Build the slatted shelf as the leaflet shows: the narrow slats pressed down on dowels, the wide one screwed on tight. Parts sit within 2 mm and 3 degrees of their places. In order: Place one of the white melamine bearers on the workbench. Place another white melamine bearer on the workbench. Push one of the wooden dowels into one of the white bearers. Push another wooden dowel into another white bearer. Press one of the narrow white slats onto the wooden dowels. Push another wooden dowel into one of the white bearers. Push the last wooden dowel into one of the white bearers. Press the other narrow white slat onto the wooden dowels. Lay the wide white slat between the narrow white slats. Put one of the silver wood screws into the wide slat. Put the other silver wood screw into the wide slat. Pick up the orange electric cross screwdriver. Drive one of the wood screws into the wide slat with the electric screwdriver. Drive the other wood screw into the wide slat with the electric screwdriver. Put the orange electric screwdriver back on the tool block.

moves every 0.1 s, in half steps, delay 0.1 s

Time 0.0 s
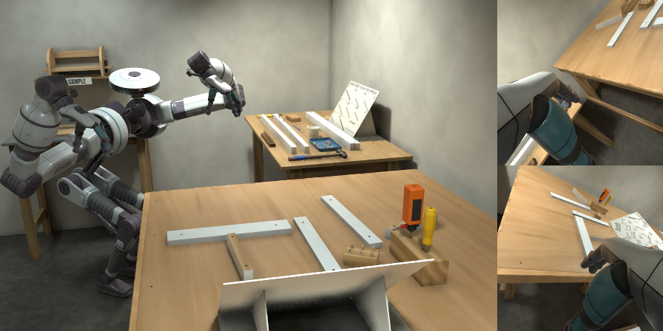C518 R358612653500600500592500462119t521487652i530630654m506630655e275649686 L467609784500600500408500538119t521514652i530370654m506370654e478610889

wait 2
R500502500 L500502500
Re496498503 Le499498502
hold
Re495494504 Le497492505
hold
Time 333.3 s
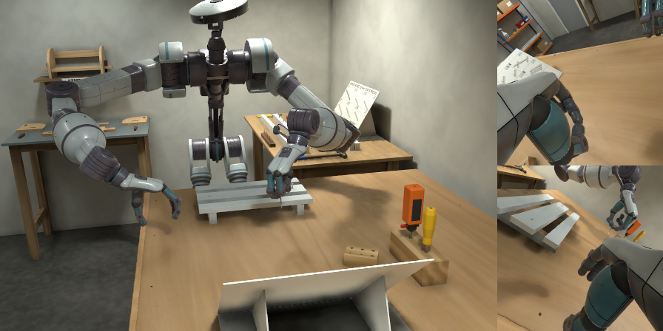C518 R423652596519598503597480515080t522507653i530608655m506608655e331571676 L518639595500600499557501583000t524453633i528434635m509445579e588620708

L431498565502524501500
L431496565502524501500
L430496567502524501500
L429500566502524501500
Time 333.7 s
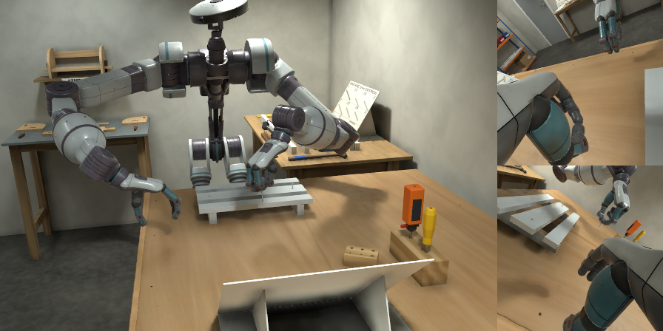C518 R423652596519598503597480515080t522507653i530608655m506608655e331571676 L504638609500600499570500572000t524453633i528434635m509445579e588623710

L428502564502524501500
L428500564502524501500
L428500564502524501500
L430498565502522501500e486506493
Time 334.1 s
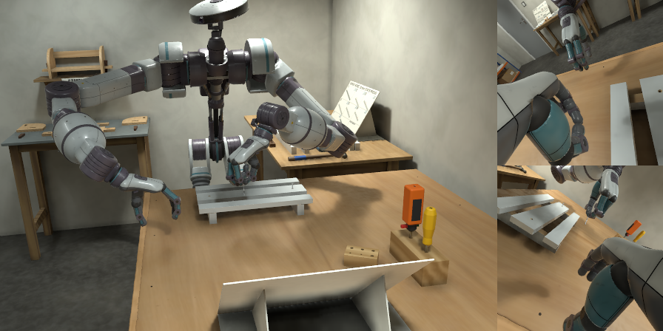C518 R423652596519598503597480515080t522507653i530608655m506608655e331571676 L489638623500600499581500559000t524453633i528434635m509445579e585625710

L430496565502522501500
L431496565502524501500
L434498565502524501500
L439498560502522501500
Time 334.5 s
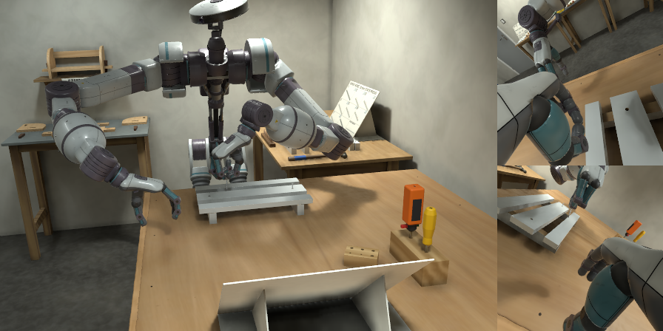C518 R423652596519598503597480515080t522507653i530608655m506608655e331571676 L475637636500600499589500545000t524453633i528434635m509445579e582627708

L440498554502520501500
L444504550502518501500
L452510543500516500500
L468524531500512500500
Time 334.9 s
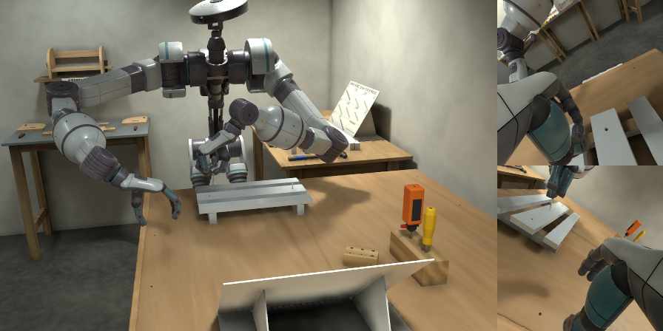C518 R423652596519598503597480515080t522507653i530608655m506608655e331571676 L463637647500600500595500532000t524453633i528434635m509445579e576629706

L482536517502506501500
L494540508502502501500
L500534504
L501528503
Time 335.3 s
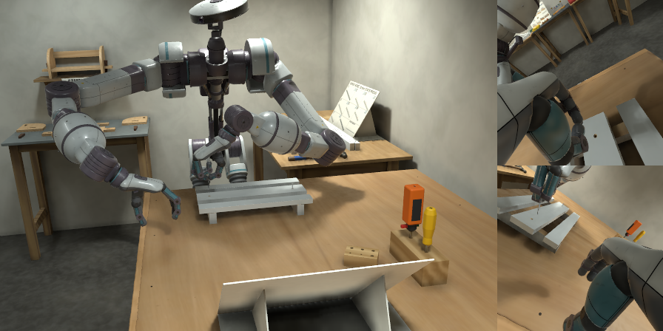C518 R423652596519598503597480515080t522507653i530608655m506608655e331571676 L459644651500600500596500528000t524453633i528434635m509445579e574633707

L500520500
L500510500
hold
hold
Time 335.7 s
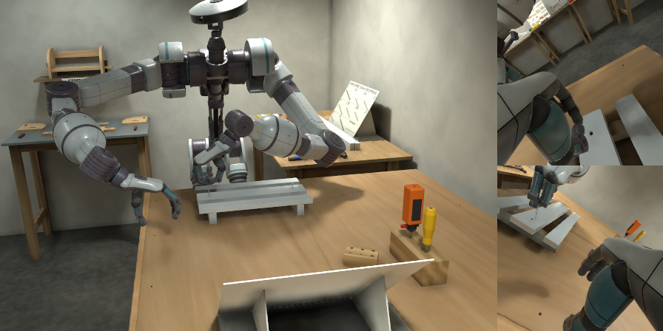C518 R423652596519598503597480515080t522507653i530608655m506608655e331571676 L459648651500600500596500528000t524453633i528434635m509445579e575634709

hold
L500500500503500499500
L498500499505500498500
L496500500509500496500
L496502500512500495500
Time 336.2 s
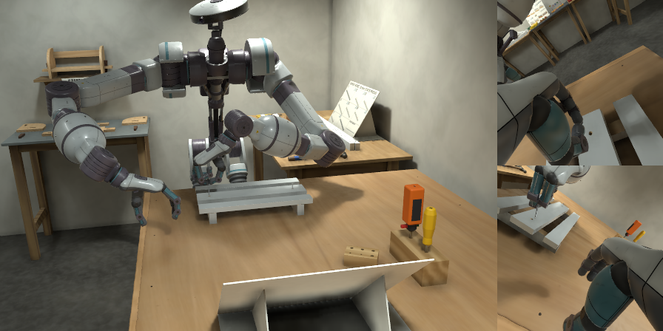C518 R423652596519598503597480515080t522507653i530608655m506608655e331571676 L459648651501600503596498528000t524453633i528434635m509445579e574634709

L498502499512500495500
L498502499514500496500
L497502501514500496500t500495498i500503499m500499499
L497502501514500496500
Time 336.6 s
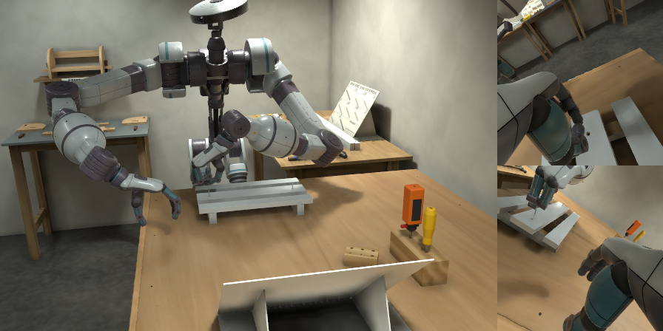C518 R423652596519598503597480515080t522507653i530608655m506608655e331571676 L459648652504599512596493527000t524453633i528434635m509445579e571633706

L499502502512500495500
L497502501509500496500t501496498
L497502501506500497500t501497498i500501499m500501502
L499502502505500498500t501498498m500501504
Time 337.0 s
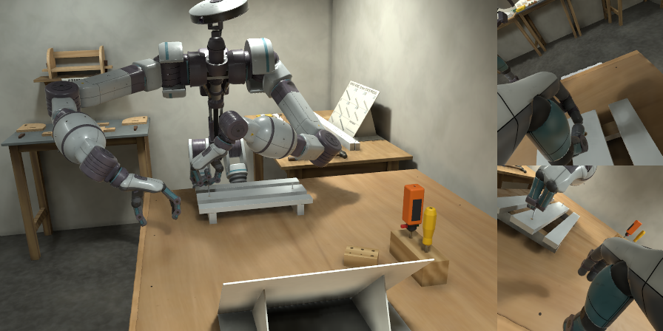C518 R423652596519598503597480515080t522507653i530608655m506608655e331571676 L458649652507598519596488527000t524453633i528434636m509444578e569632703

Lm500501505
hold
hold
L504502497498500504500
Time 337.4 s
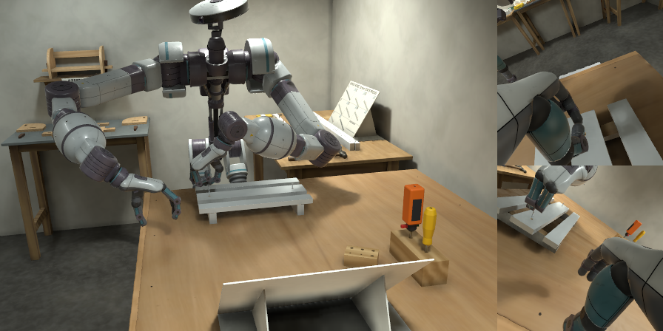C518 R423652596519598503597480515080t522507653i530608655m506608655e331571676 L458649653508597521596487526000t525453633i528433635m509445583e568632702

L506504497495500509500i500501500m500500502
L505506498
L504508502
L500506500
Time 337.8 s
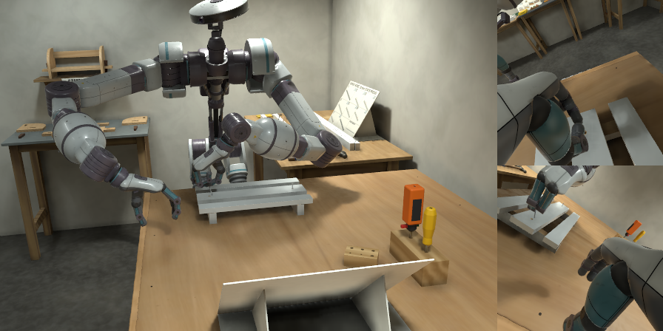C518 R423652596519598503597480515080t522507653i530608655m506608655e331571676 L459650652504598519596491527000t525453632i527433636m509445585e570633705

L498508499
L498508499t500499500
L500510500
L502512501i501502499
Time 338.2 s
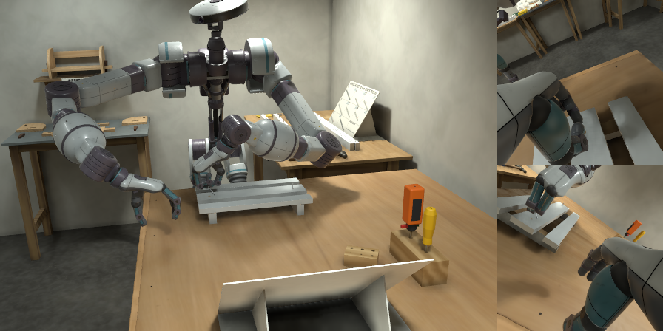C518 R423652596519598503597480515080t522507653i530608655m506608655e331571676 L459652652504598519596491527000t525452632i527433636m509445585e570634705

L501512503
hold
L503506499502500501500t500498500i500503499m500500499
Lm500500498
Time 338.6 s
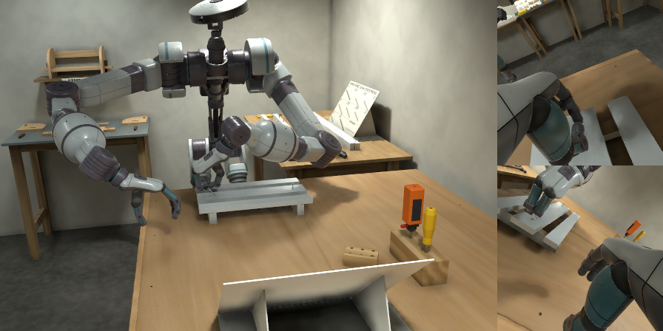C518 R423652596519598503597480515080t522507653i530608655m506608655e331571676 L459653652504598519596491527000t525452632i528433636m509445585e570634706

Li500504498m500500497
hold
hold
hold
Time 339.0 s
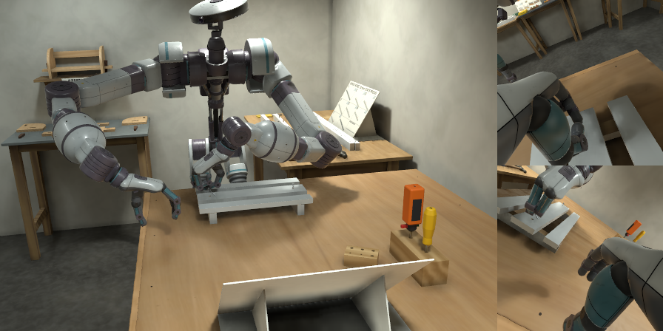C518 R423652596519598503597480515080t522507653i530608655m506608655e331571676 L459653652503598520596491526000t524452632i527433636m509445583e570634706

L505502498
L505500498
L505500498
L505500498
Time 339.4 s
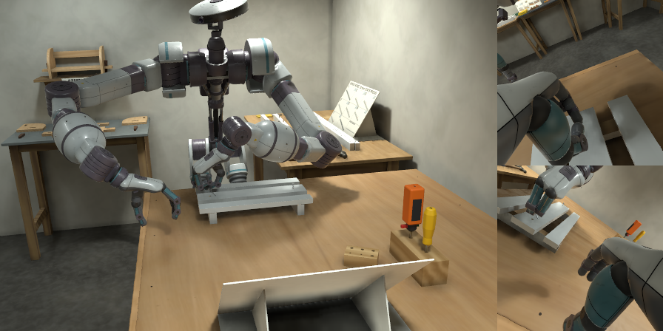C518 R423652596519598503597480515080t522507653i530608655m506608655e331571676 L459652652503598520596491526000t524452632i527433636m509445582e570634706

L507498499t500498499i501505497m500499498
hold
hold
Lm500500498
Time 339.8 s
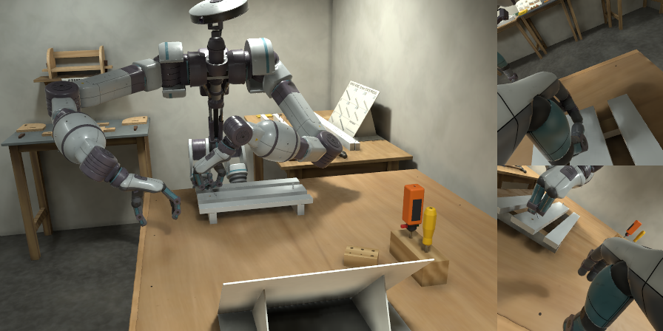C518 R423652596519598503597480515080t522507653i530608655m506608655e331571676 L460652652503598520596491526000t524452632i527433636m509444581e571634706

hold
hold
L503498499
L504496500
hold
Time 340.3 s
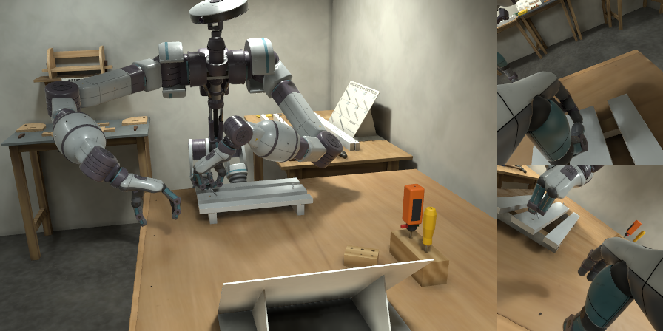C518 R423652596519598503597480515080t522507653i530608655m506608655e331571676 L460652652504598520596491527000t524452632i527433636m509444579e571634706

L504498502
L504496500
L505496498
hold
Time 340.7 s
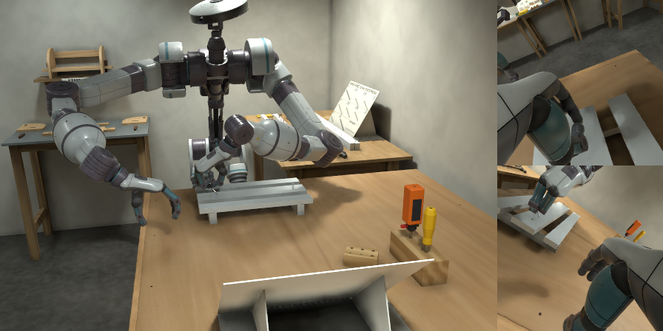C518 R423652596519598503597480515080t522507653i530608655m506608655e331571676 L461651652503598520596491527000t524452632i527433636m509444579e572634706

hold
L500498500
hold
hold
hold
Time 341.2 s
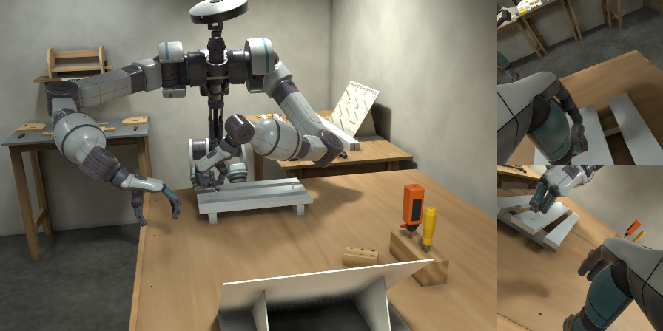C518 R423652596519598503597480515080t522507653i530608655m506608655e331571676 L462651652503598520596491527000t524452632i527433636m509444579e572633706

L500494500
L500490500
L501490498
hold
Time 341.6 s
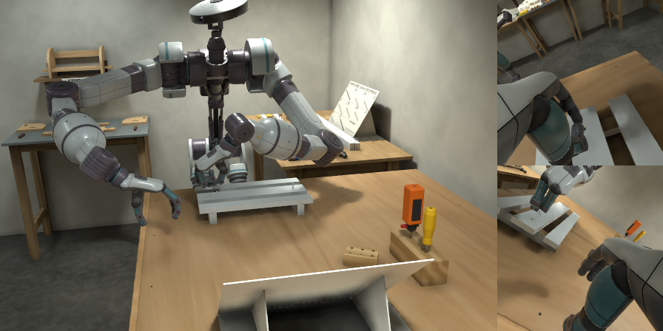C518 R423652596519598503597480515080t522507653i530608655m506608655e331571676 L462650652503598520596491527000t524452632i527433636m509444579e572633706

hold
hold
Le511486492
Le527462483
Le539444478
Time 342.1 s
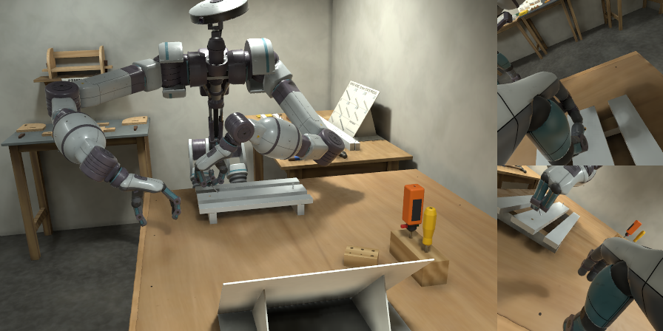C518 R423652596519598503597480515080t522507653i530608655m506608655e331571676 L462649652504598520596491527000t524452632i527433636m509444579e572632705

Le539436478
L500500500e536436478
Le534436479
Le529436479
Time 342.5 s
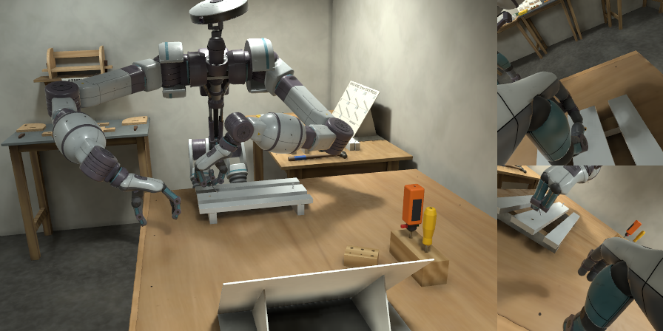C518 R423652596519598503597480515080t522507653i530608655m506608655e331571676 L462649652504598519596491526000t524452632i527433636m509444579e580619700

Le526434480
Le524434481
Le521434482
Le517434480
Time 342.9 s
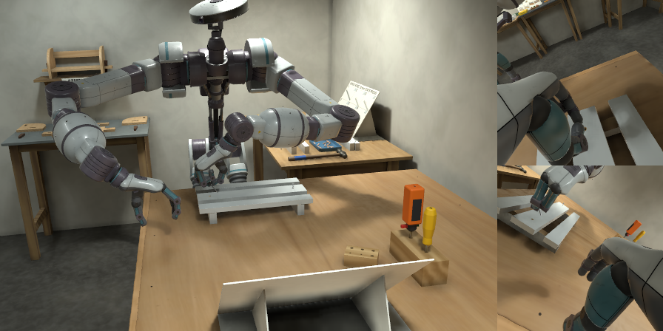C518 R423652596519598503597480515080t522507653i530608655m506608655e331571676 L461649652504598520596491526000t524452632i528433636m509444579e585606696

Le515432481
Le512434481
L500498500e508432481
Le504434484
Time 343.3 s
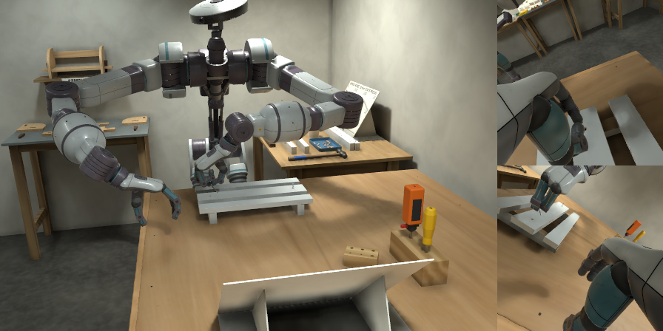C518 R423652596519598503597480515080t522507653i530608655m506608655e331571676 L462649652504598520596491527000t524452632i528433636m509444579e588591691

Le503452490
hold
hold
hold
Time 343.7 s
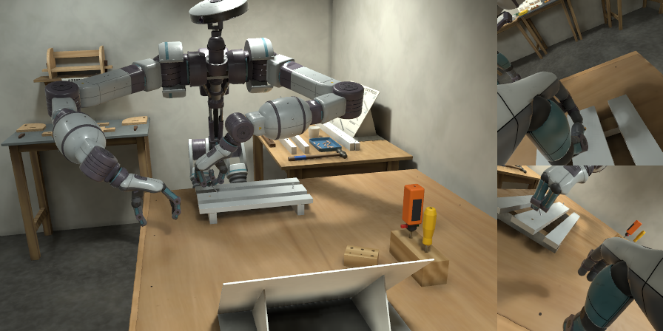C518 R423652596519598503597480515080t522507653i530608655m506608655e331571676 L462649652504598520596491526000t524452632i528433636m509444579e589582689

hold
hold
L500500500501500503500
L500500500501500507500
L500498500501500512500
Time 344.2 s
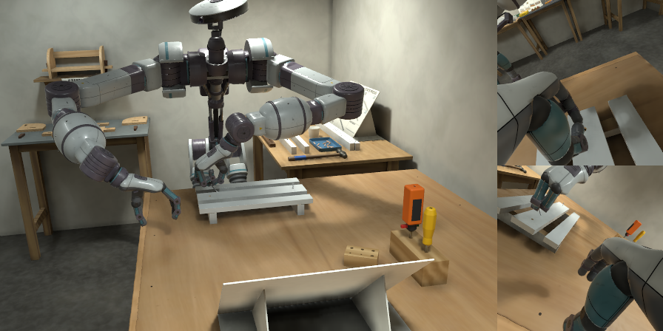C518 R423652596519598503597480515080t522507653i530608655m506608655e331571676 L461649652502598520596492526000t524452632i528433636m509444579e589582689

L501496498502500513500
L500496500501500514500
L500498500502500517500
L502498501503500520500
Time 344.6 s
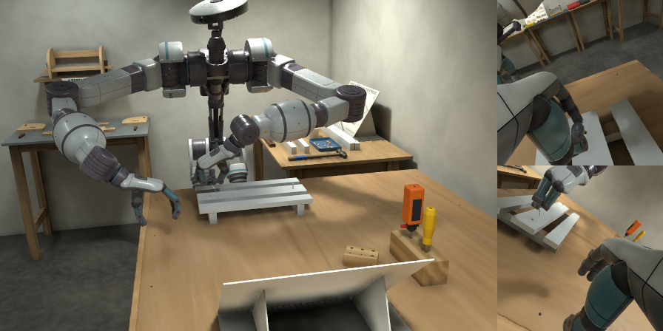C518 R423652596519598503597480515080t522507653i530608655m506608655e331571676 L461648652491597521596503526000t524452632i528433636m509444579e593587694

L500498500504500522500t500498500i501506496
L500498500503500524500
L502502501504500527500e517540532
L502502501506500528500
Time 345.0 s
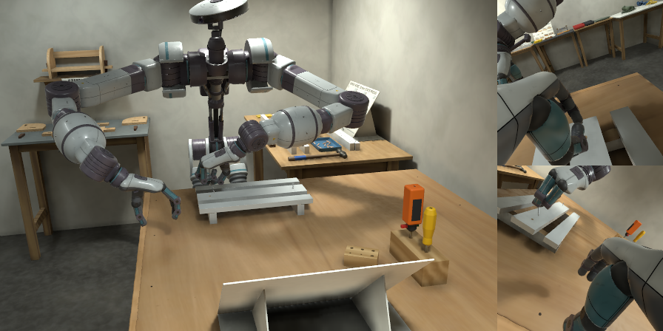C518 R423652596519598503597480515080t522507653i530608655m506608655e331571676 L460648652477595523595516526000t524452633i528434636m509444579e595593698

L500502500506500528500
L500502500504500527500
L501506503503500524500
L499506502504500522500
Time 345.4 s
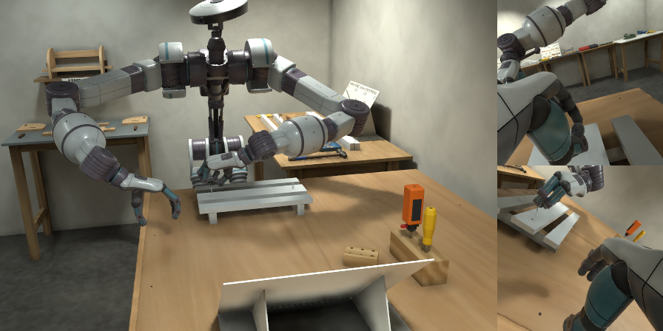C518 R423652596519598503597480515080t522507653i530608655m506608655e331571676 L460648652460588526590533527000t524453633i528434636m509444579e598602705

L497504501504500522500
L497504501503500520500
L499504502503500515500
L500502500502500513500
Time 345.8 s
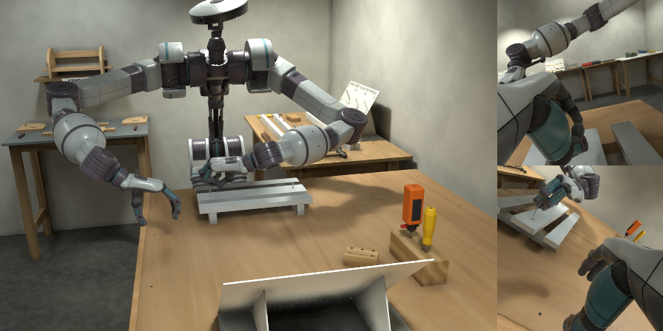C518 R423652596519598503597480515080t522507653i530608655m506608655e331571676 L459648652448581528585545528000t524453633i528434636m509444579e597612711

L501502498501500512500
L500504500500500509500
L500502500502500505500e497506505
hold
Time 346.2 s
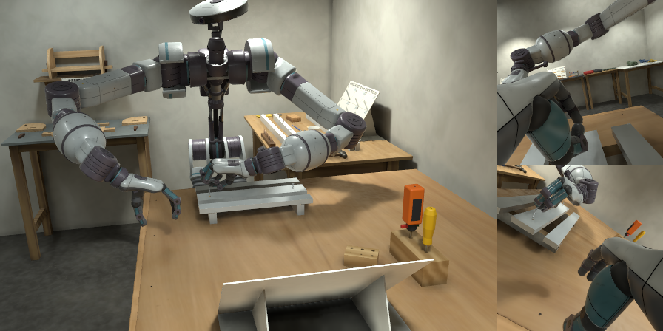C518 R423652596519598503597480515080t522507653i530608655m506608655e331571676 L459649652442576528581551528000t524453633i528434636m509444579e596618715

hold
hold
hold
L499502497500500496500
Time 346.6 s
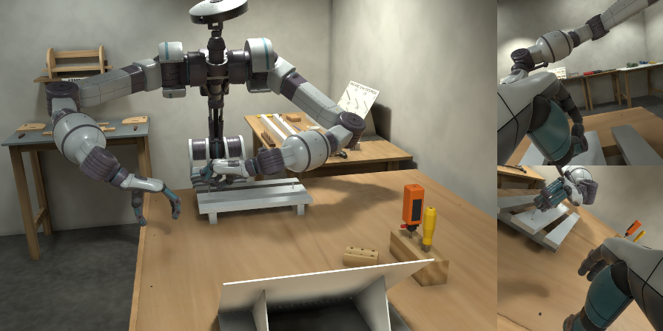C518 R423652596519598503597480515080t522507653i530608655m506608655e331571676 L459649652442576529581551529000t524453633i528434636m509444579e596617715

L497504496501500489500
L496504498500500491500
hold
hold
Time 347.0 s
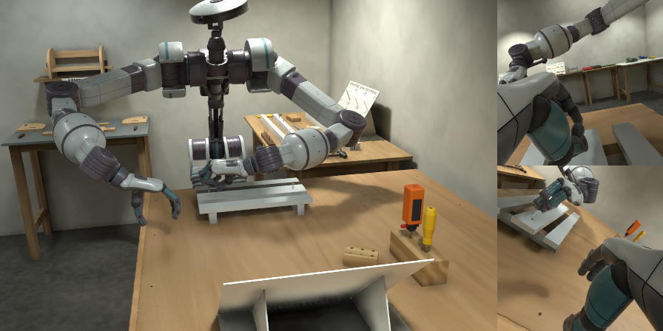C518 R423652596519598503597480515080t522507653i530608655m506608655e331571676 L459650652445579529583547529000t524453633i528434636m509444579e596615712

L502500501
hold
hold
L501500498
L503500499
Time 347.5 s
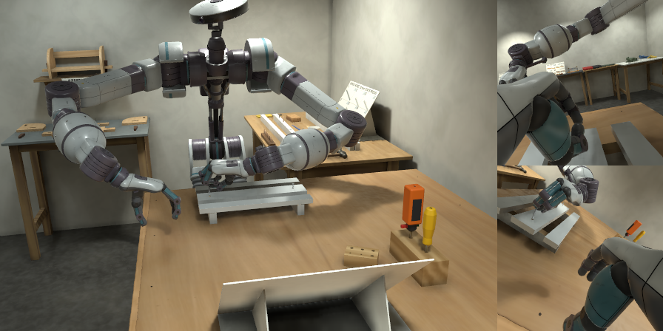C518 R423652596519598503597480515080t522507653i530608655m506608655e331571676 L459650652445579529583547529000t524453633i528434636m509444579e596615713

L503502499
L501504498
L501506498
hold
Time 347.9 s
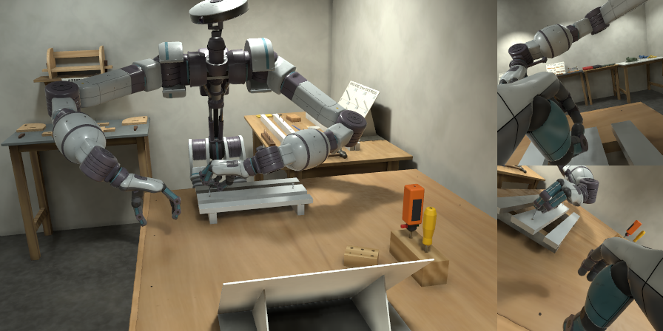C518 R423652596519598503597480515080t522507653i530608655m506608655e331571676 L459650652445579529583547529000t524453633i528434636m509444579e596615713

L500504500
hold
hold
hold
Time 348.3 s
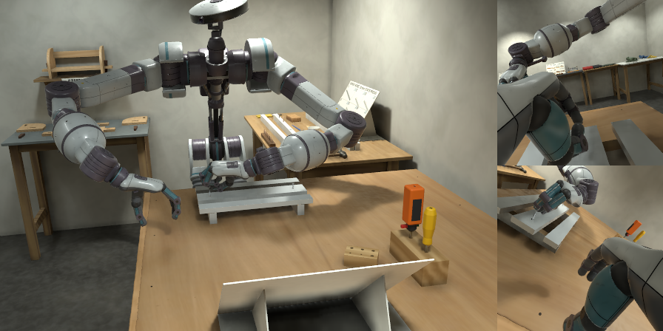C518 R423652596519598503597480515080t522507653i530608655m506608655e331571676 L459651652445579529583547529000t524453633i528434636m509444579e596616713

hold
L501502503
L501504503
L499506502
L500506500
L500506500
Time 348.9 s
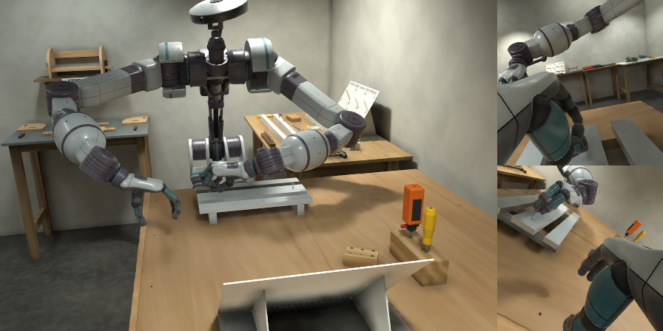C518 R423652596519598503597480515080t522507653i530608655m506608655e331571676 L459651652445579529583547529000t524453633i528434636m509444579e596616713

L502508501
L499508502
hold
hold
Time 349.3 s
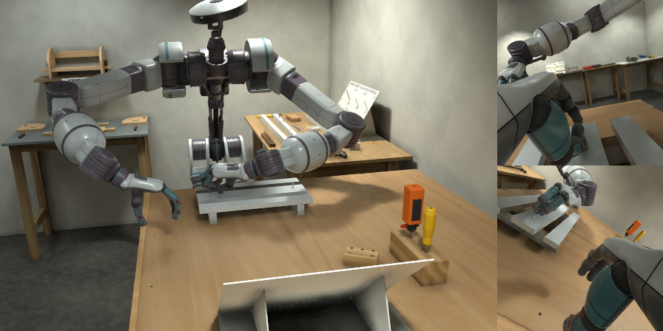C518 R423652596519598503597480515080t522507653i530608655m506608655e331571676 L459653652445579529583547529000t524453633i528434636m509444579e596617714

hold
Lt500499500i500503498
Lt500499500i500499500
Lt500501500
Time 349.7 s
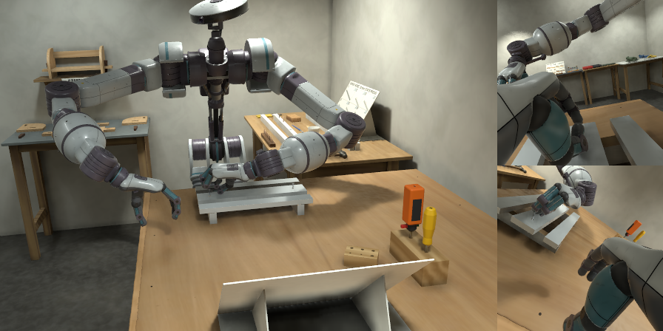C518 R423652596519598503597480515080t522507653i530608655m506608655e331571676 L459653652445579529583547529000t524453633i528434636m509444579e596617714

Li500499500
Lt500502500i500499500
Lt500502500i500498500
Lt500506500i499493500m500501506
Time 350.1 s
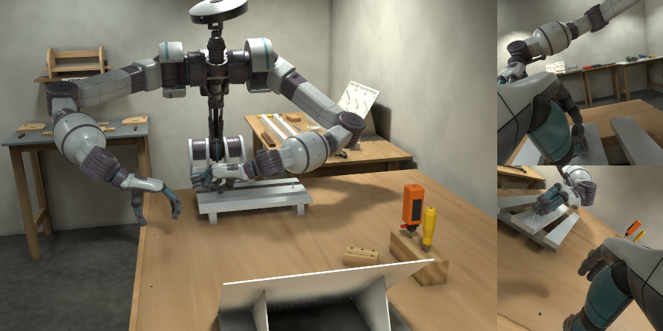C518 R423652596519598503597480515080t522507653i530608655m506608655e331571676 L459653652445579529583547529000t524454633i527432636m509444579e596617714

Lm500500507
Lm500500507
Lt500501500m500500507
Lm500501506
